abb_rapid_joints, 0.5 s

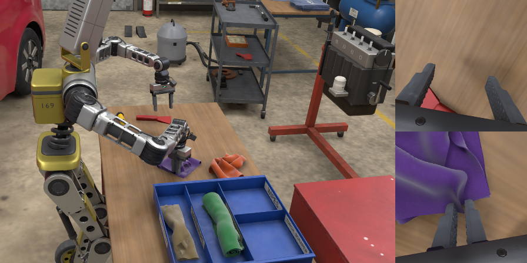R joints 67 34 -88 97 70 -82 21, 429 -124 28, 0 0 -100, 68 -73 0, 12. L joints 83 61 -88 109 90 -78 -28, 430 238 145, 5 -17 -98, -97 -26 -1, 70. Torso joints 433. Base. Camera 67 -1705 1130, 24 84 -49, 97 -23 7
T_ROB_R: MoveAbsJ [67.1,33.6,-88.2,96.5,69.7,-81.7,21.0], vmax, fine, tool0;
T_ROB_R: g_MoveTo 12.2;
T_ROB_L: MoveAbsJ [82.9,61.0,-88.3,108.6,89.9,-77.6,-28.2], vmax, fine, tool0;
T_ROB_L: g_MoveTo 69.5;
Set_torso [433.3];
Set_base [0.0,0.0,0.0];

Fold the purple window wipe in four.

T_ROB_R: MoveAbsJ [67.8,34.3,-87.6,95.9,70.7,-82.4,19.7], vmax, fine, tool0;
T_ROB_R: g_MoveTo 40.4;
Set_base [-0.2,0.0,0.0];
